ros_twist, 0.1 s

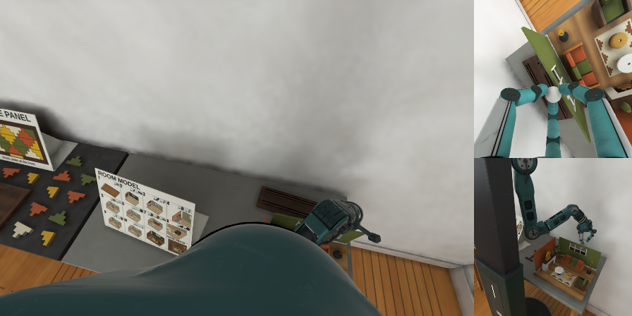R 371 -252 224, 15 -13 -98, -49 85 -19, 22, tips 0 -19 151, 17 10 151, -17 10 152. Base. Camera 98 18 922, 54 13 -83, 24 -97 0

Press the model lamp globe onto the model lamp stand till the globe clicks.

twist: {linear: {x: -0.114, y: -0.181, z: -0.051}, angular: {x: 0.20, y: 0.14, z: -0.54}}
gripper: {position: 0.007}
thumb: {thumb_x: 0.000, thumb_y: 0.000, thumb_z: 0.000}
index: {index_x: 0.000, index_y: 0.000, index_z: 0.000}
middle: {middle_x: 0.000, middle_y: 0.000, middle_z: 0.000}
cmd_vel: {linear: {x: 0.000, y: 0.000}, angular: {z: 0.00}}
